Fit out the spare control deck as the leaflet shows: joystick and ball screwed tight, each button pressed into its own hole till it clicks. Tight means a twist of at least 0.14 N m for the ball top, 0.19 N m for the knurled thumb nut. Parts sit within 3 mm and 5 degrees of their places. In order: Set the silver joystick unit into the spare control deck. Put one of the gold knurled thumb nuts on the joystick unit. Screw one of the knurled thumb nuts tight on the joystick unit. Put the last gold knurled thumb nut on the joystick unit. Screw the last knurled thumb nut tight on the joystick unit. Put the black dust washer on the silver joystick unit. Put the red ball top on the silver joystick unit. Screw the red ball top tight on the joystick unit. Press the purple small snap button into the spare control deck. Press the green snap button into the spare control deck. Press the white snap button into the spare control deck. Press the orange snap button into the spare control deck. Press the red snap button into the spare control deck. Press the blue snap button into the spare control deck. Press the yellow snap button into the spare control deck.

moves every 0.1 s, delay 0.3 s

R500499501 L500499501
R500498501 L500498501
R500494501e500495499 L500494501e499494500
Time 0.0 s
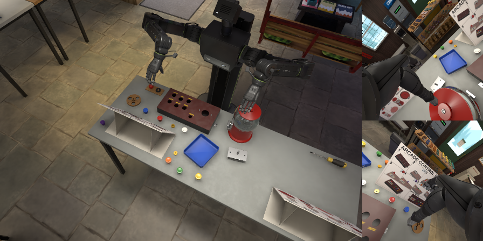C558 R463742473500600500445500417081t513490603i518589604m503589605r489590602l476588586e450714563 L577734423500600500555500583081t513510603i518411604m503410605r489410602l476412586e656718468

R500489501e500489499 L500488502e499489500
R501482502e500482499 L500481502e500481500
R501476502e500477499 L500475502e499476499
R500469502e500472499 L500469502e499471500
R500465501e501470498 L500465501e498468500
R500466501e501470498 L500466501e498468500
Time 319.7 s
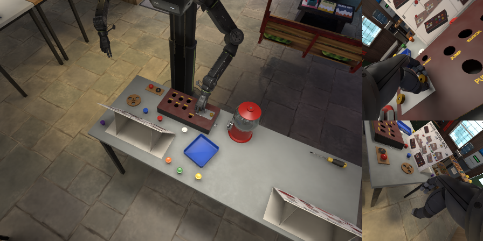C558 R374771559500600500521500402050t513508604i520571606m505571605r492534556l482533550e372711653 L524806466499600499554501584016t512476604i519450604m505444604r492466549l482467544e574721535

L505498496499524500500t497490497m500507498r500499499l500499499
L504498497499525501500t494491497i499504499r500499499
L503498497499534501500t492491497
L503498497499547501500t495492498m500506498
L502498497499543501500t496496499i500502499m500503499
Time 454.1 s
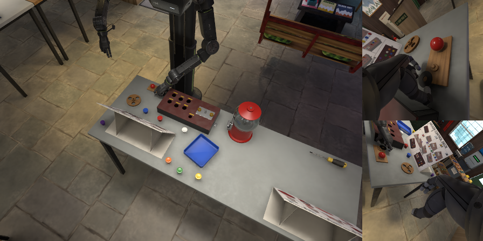C558 R373771559500600500521500402050t513508604i520571606m505571605r492534556l482533550e372711653 L462822510500600500596500528031t513491591i513431591m506463562r492466555l482467550e543745546

hold
hold
L501500501
hold
hold
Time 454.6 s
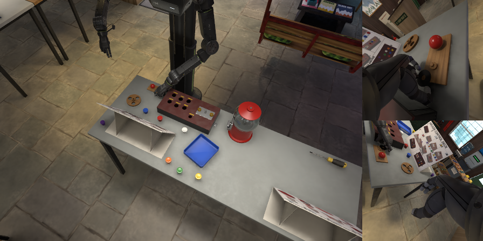C558 R373771559500600500521500402050t513508604i520571606m505571605r492534556l482533550e372711653 L462824510500600500596500528031t513491591i513431591m506463562r492466555l482467550e542745546

Lt500495500i500505500
hold
Li501505500
Lt501496500i501505500
Li501505500
Lt500499500i500501500
Lt500501499m500500499r500500499l500500499
hold
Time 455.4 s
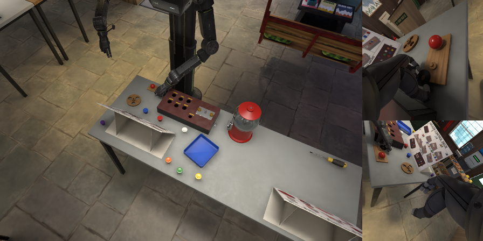C558 R373771559500600500521500402050t513508604i520571606m505571605r492534556l482533550e372711653 L462824510500600500596500528023t513486591i514436592m506463562r492466555l482467550e542745546

Lt500499499i500502499m500500498r500500498
Lt500499500l500500499
hold
hold
L501498500
L501496500
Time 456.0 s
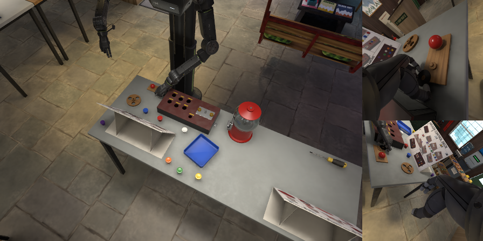C558 R373771559500600500521500402050t513508604i520571606m505571605r492534556l482533550e372711653 L462824510500600500596500528023t513486590i514437591m506463561r492466554l482467549e542745546

L501494500
L501493501
L501491501
L501490501
L501488500
L501488500
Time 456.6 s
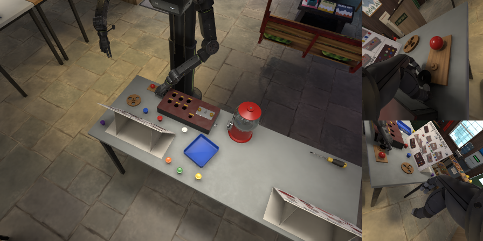C558 R373771559500600500521500402050t513508604i520571606m505571605r492534556l482533550e372711653 L462822510500600500596500528022t513486590i514438591m506463560r492466553l482467548e543745546

L501487500
L501488500
L501489500
L501490500
hold
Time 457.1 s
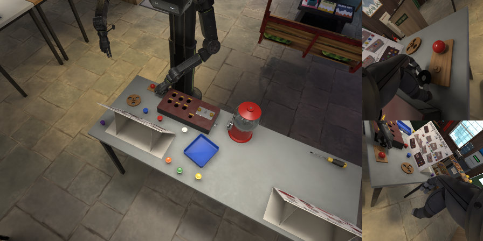C558 R373771559500600500521500402050t513508604i520571606m505571605r492534556l482533550e372711653 L462818510500600500596500528022t513486590i514438591m506463560r492466553l482467548e545745547

hold
hold
hold
L501491501t499499500
L502483500500499499500
